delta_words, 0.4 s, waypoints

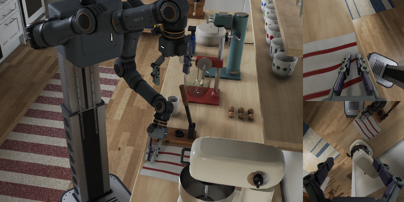R 71 619 1012, 0 100 0, 82 0 57, 106. L 13 1156 1221, -25 82 -51, -89 2 46, 15. Camera 2078, 1 57 82, 100 -1 0

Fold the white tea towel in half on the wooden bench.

R right 0 tipaway 0 L right 3 near 2 tipaway 0 close 7
